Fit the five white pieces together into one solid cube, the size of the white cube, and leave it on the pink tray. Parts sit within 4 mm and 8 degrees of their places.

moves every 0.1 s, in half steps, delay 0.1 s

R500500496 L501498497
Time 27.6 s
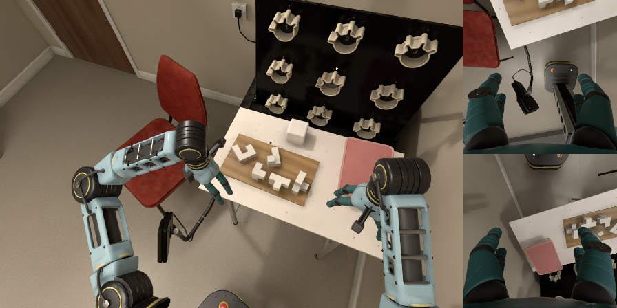C560 R565668298500600501423499564112t519434631i519566631m481566631r481434631e557644229 L469674325500600502577502436112t519566631i519434631m481434631r481566631e401652315

R500494496 L501494497
R500482496e496482502 L500480496e503482501
R500462496e496464502 L500462496e503464501
R500446496e495448502 L500446496e503448501
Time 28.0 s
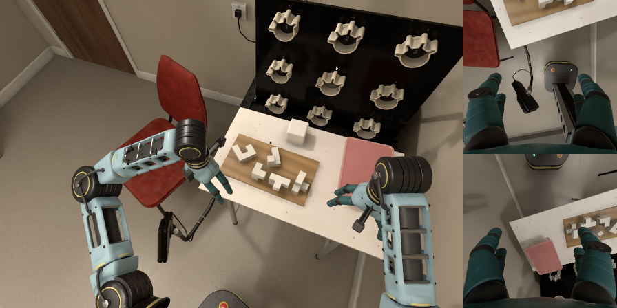C560 R565666298500600501423499564112t519434631i519566631m481566631r481434631e557643230 L469672325500600502577502436112t519566631i519434631m481434631r481566631e402652315

R499436494e489442505 L500436496e505444502
R498440496e491444504 L498440496e505446502
R498444496e495446502 L499444498e503448501
R498446496e497448503 L499446498e503446501
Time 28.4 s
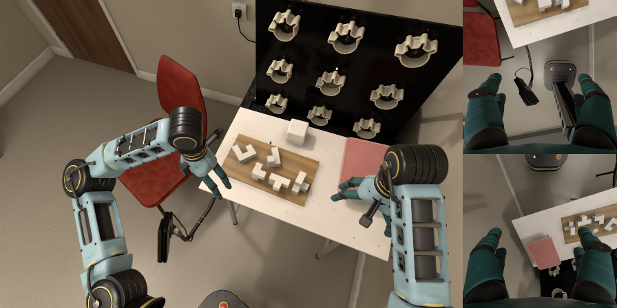C560 R565657298500600501423499564112t519434631i519566631m481566631r481434631e556633230 L469663325500600502577502436112t519566631i519434631m481434631r481566631e402642315

R500452496e503450501 L501448497e501446502
R500464496e506460499 L500462496e498454501
L500480496
hold
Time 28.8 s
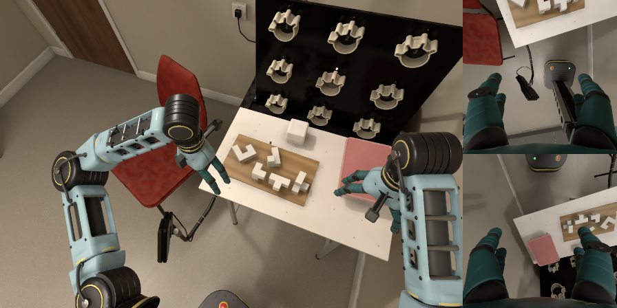C560 R565648298500600501423499564112t519434631i519566631m481566631r481434631e557624230 L469654325500600502577502436112t519566631i519434631m481434631r481566631e402633315

R500498496
hold
hold
hold
B501500501
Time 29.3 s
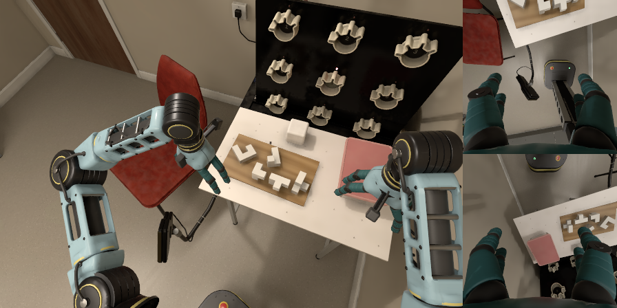C560 R565647298500600501423499564112t519434631i519566631m481566631r481434631e557623229 L469654325500600502577502436112t519566631i519434631m481434631r481566631e401632315

B504501508
B510501519
B516502531
B522503542
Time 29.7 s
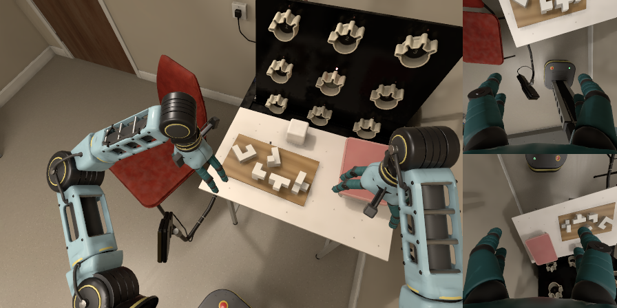C560 R563647301500600501421499562112t519434631i519566631m481566631r481434631e557623234 L467654326500600502578502438112t519566631i519434631m481434631r481566631e399632315

B527505552
B531506561
B535507568
B538507573
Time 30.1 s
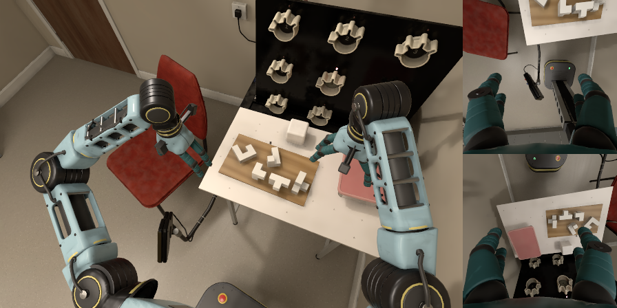C560 R553647326499600501413499549112t519434631i519566631m481566631r481434631e557623258 L454654336499600502587502450112t519566631i519434631m481434631r481566631e388632315

B539507576
B540508578
B540508577
B538507575
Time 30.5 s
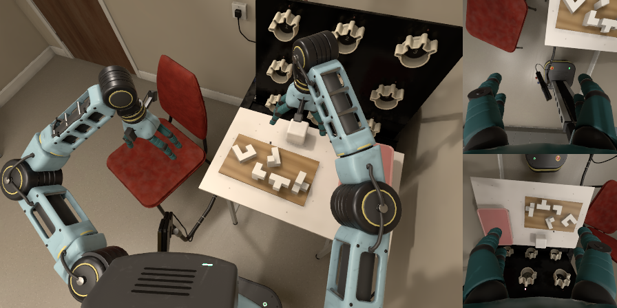C560 R530647359499600501404499528112t519434631i519566631m481566631r481434631e549623293 L431654347499600502596502471112t519566631i519434631m481434631r481566631e372632310

B536507570
B533506564
B529505556
B524504547
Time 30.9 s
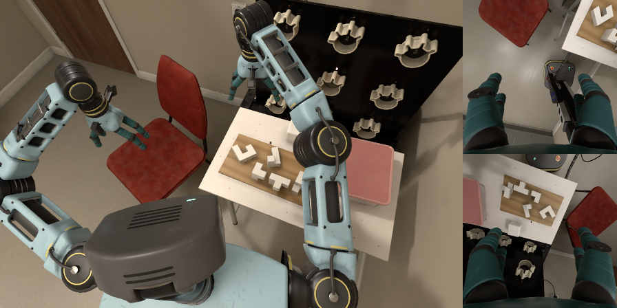C560 R502647385499600500400499507112t519434631i519566631m481566631r481434631e535623324 L408654351498600502600502492112t519566631i519434631m481434631r481566631e358632303

B518503536
B512502525
B507501513
hold
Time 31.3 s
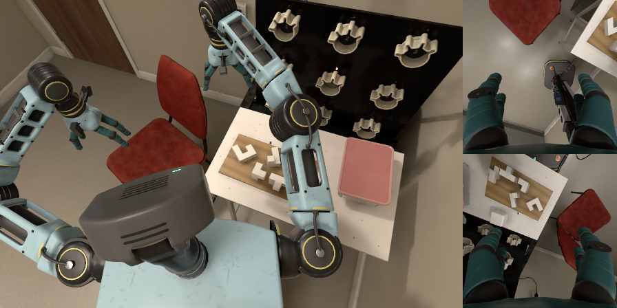C560 R484647396499600500400499496112t519434631i519566631m481566631r481434631e525623339 L395654352498600501600502504112t519566631i519434631m481434631r481566631e352632298

hold
hold
hold
hold
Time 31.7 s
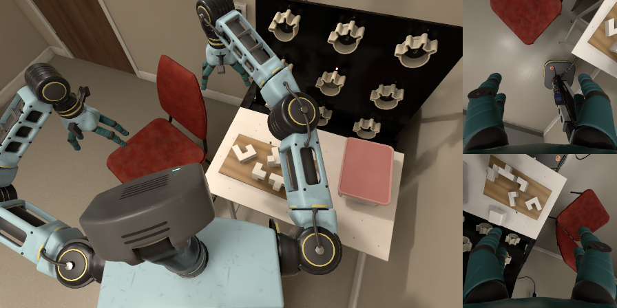C560 R484647396499600501400499495112t519434631i519566631m481566631r481434631e524623340 L395654351498600501600502504112t519566631i519434631m481434631r481566631e351632298

E498500
E482502
E455506
E422510
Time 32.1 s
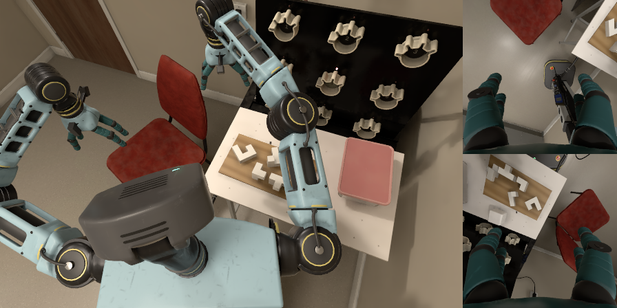C560 R484647396499600500400499495112t519434631i519566631m481566631r481434631e524623340 L394654351498600501600502504112t519566631i519434631m481434631r481566631e351632298

E391514
E367516
E353518
E351518
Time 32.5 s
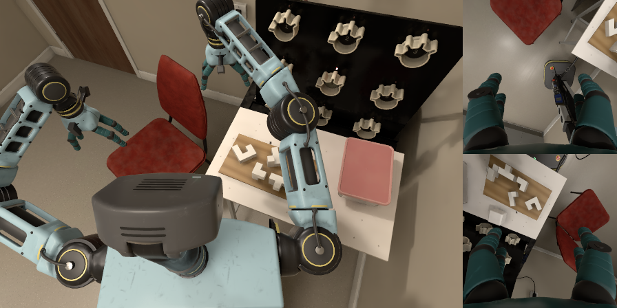C560 R484647396499600501400499495112t519434631i519566631m481566631r481434631e524623340 L395654351498600501600502504112t519566631i519434631m481434631r481566631e351632298

E360517
E380515
E409511
E444507
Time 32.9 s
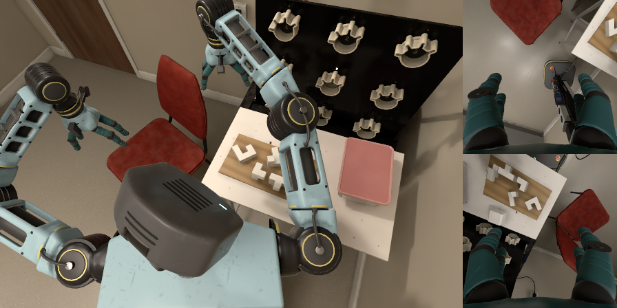C560 R484647396499600501400499495112t519434631i519566631m481566631r481434631e524623340 L395654351498600501600502504112t519566631i519434631m481434631r481566631e351632298

hold
hold
hold
hold
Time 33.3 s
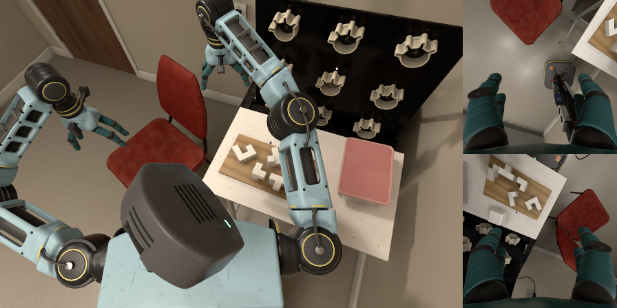C560 R484647396499600500400499495112t519434631i519566631m481566631r481434631e524623340 L395654351498600501600502504112t519566631i519434631m481434631r481566631e351632298

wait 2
R506506495500496500500t500504500i500496500m500496500r500504500
R512512494500492500500t500512500i500488500m500488500r500512500
R518522493500482500500e533508503
R526530492500474500500t500511500i500489500m500489500r500511500e545506504
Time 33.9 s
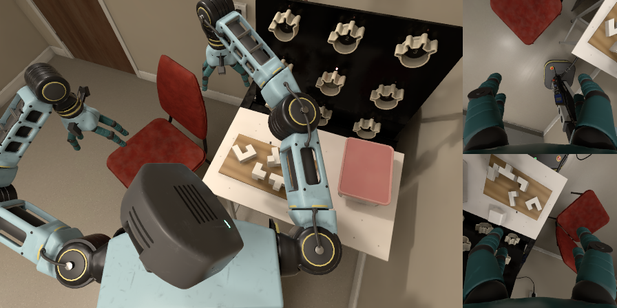C560 R484648396499600501400499493107t519439631i519562632m481562632r481438632e525624341 L394654351498600501600502504112t519566631i519434631m481434631r481566631e351632298

R532540491500464500500t500511499i500490499m500490499r500510499e554506501
R536548490499454502500t500511500i500489500m500489500r500511500e558508499
R540556490499442502500t500511500i500489500m500489500r500511500e561516499
R541560489499432502500t500512500i500488500m500488500r500512500
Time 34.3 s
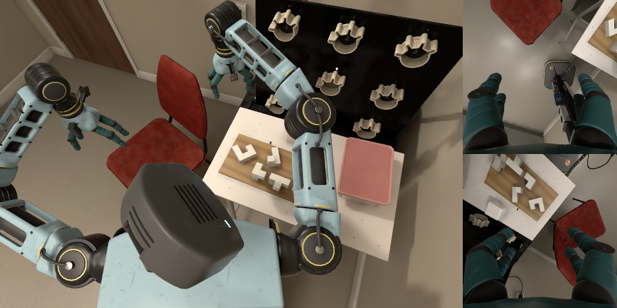C560 R489655395499600501404500473079t519453631i519549631m481549631r481451631e535625341 L395654351498600501600502504112t519566631i519434631m481434631r481566631e351632298

R544564488500422500500t500512500i500489500m500489500r500511500
R544564488500414500500t500505500i500489500m500489500r500511500
R544564491500408500500t500505500i500495500m500495500r500505500
R544566491498404499500i500495500m500495500r500505500
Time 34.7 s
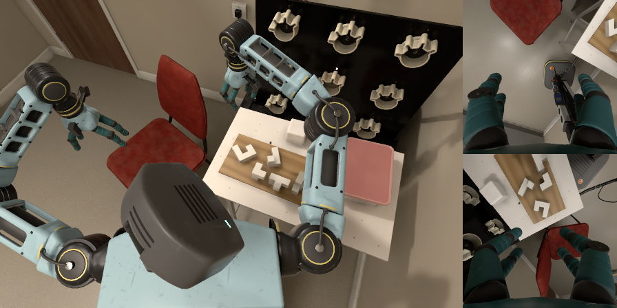C560 R496666394499600500426499433054t519466631i519536631m481536631r481464631e546630340 L395654351498600501600502504112t519566631i519434631m481434631r481566631e351632298

R543566490498404499500t500507499i500492499m500492499r500508499
R544564488500404500500t500501500i500499500m500499500r500501500
R544562488500404500500i500499500m500499500r500501500
R546562490500402500500
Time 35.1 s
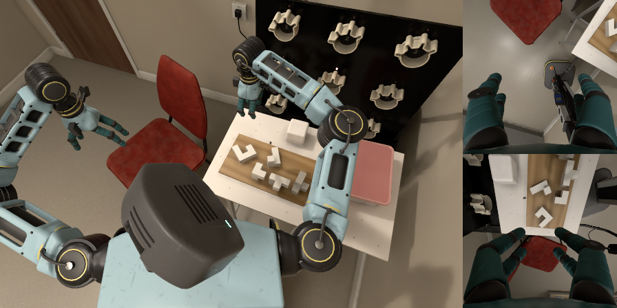C560 R504678394499600500475499403042t519471631i519530631m481530631r481471631e555636339 L395654351498600501600502504112t519566631i519434631m481434631r481566631e351632298

R543562490500402500500
R540564490500404500500
R540566490498404499500
R539566492500404500500
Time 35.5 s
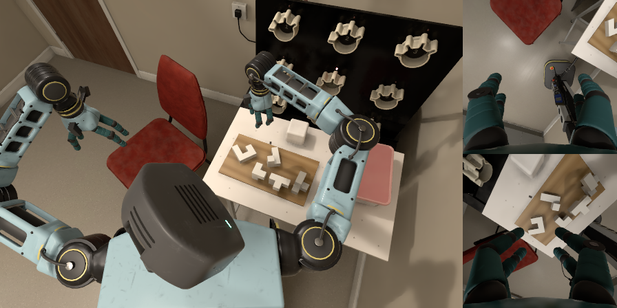C560 R510689393500600499534499406046t519469631i519531631m481531631r481469631e562642336 L395654351498600501600502504112t519566631i519434631m481434631r481566631e351632298

R536568492500402500500
R536568492500404500500
R534568491500410500500
R533568493500416500500
